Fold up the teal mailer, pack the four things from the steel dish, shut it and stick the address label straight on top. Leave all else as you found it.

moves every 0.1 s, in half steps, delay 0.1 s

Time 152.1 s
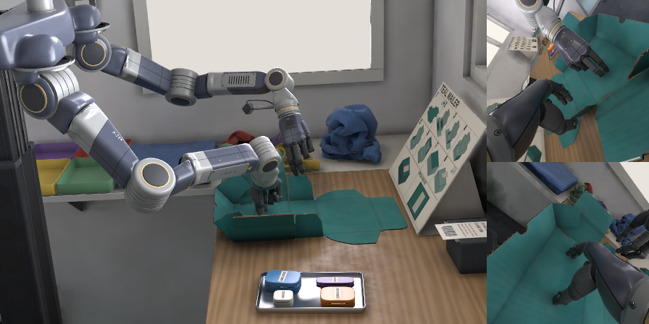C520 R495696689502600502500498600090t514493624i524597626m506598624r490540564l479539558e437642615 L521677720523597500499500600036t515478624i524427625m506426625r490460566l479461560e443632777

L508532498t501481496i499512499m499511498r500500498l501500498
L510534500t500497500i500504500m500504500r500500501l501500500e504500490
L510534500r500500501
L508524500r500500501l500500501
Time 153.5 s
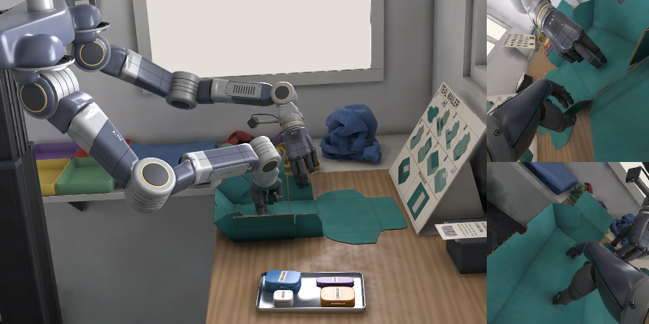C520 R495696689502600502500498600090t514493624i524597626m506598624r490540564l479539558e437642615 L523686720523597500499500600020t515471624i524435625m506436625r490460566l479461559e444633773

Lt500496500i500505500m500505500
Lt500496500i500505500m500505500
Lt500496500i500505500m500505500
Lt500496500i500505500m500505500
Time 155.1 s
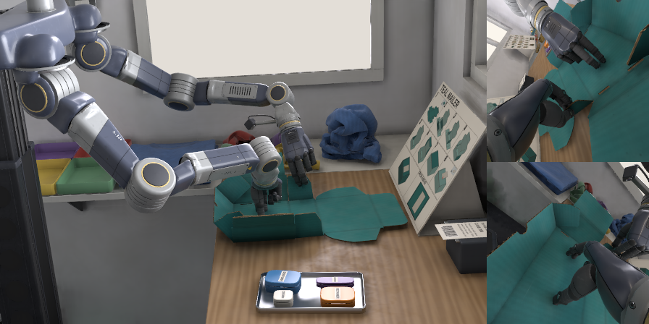C520 R495696689502600502500498600090t514493624i524597626m506598624r490540564l479539558e437642615 L522685719530595501499500600000t515459623i522447625m506448625r490460559l479460554e440636776

L460492494500500464500
L460496496500500466500e426546524
L458500496500500466500r500499499l500499499e424546516
L454504498502500468500e416548502
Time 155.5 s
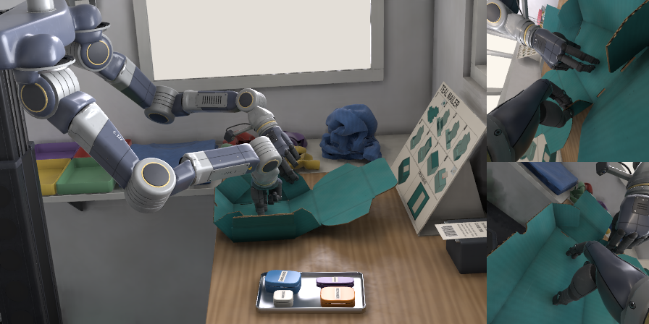C520 R495696689502600502500498600090t514493624i524597626m506598624r490540564l479539558e437642615 L516683719555583501498500600000t514459623i522447625m506448625r490459557l478459552e425646783

L454508496502500476500e422544492
L456512496500500488500r499499499
L456516496
L458522496500502502500
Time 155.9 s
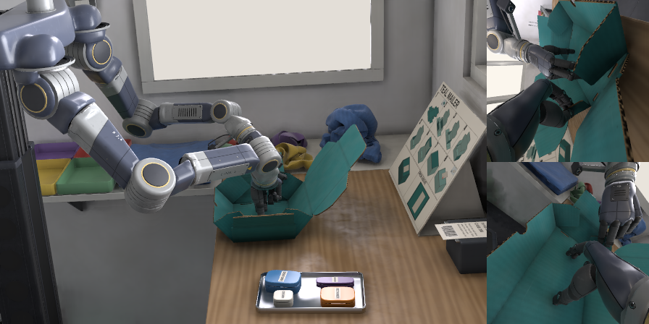C520 R495696689502600502500498600090t514493624i524597626m506598624r490540564l479539558e437642615 L509683719571571502498500600000t514460624i522448625m506448624r490458557l478458551e408656783

L464526498
L470528500
L478526500
hold
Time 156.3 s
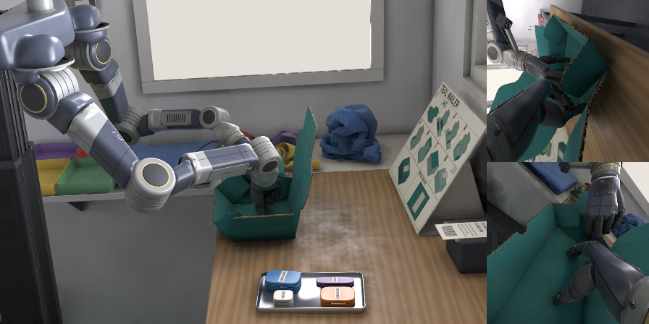C520 R495696689502600502500498600090t513493624i524597626m506598624r490540564l479539558e437642615 L501686719572569501499500600000t513460624i522449625m506448624r490458556l478458551e400659781

L496512500
hold
hold
R494494490t502503501i500501500r500500501 L496514500500498500500
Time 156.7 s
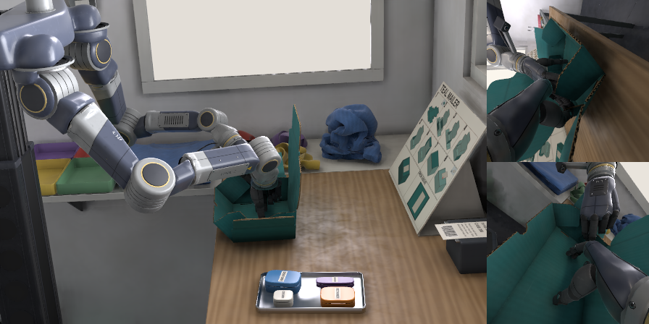C520 R495696689502600502500498600090t513493624i524597626m506598624r490540564l479539558e438642615 L499687718572570501499500600000t513460624i522449624m506448624r490458556l478458551e399660780

R496456488496498504500t502501501i500502500m500503501 L492518500500498494500
R498418492498498502500t501497500i500503500m501502500r500500501l500500501 L490518500502498492500t509462477i497517491m499518490r500499500
R490406492498498500500i500504500r500500501 L490518500502500494500
R462428490502498492500e486488462 L492516502502500498500
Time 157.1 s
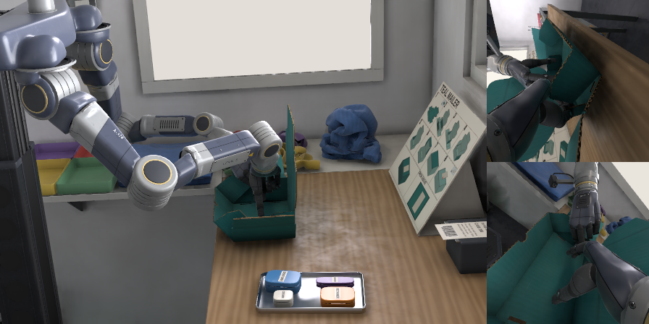C520 R494684687500600500499500600093t515493625i524601626m506601625r490540565l479539559e439639612 L499688718576564502498500600000t513460624i522449624m506449624r490457556l478458551e394662778

R432454486504498484500t500499500
R408478482508498476500
R400494483510498474500 L496514500
R400506489510498476500e384558469
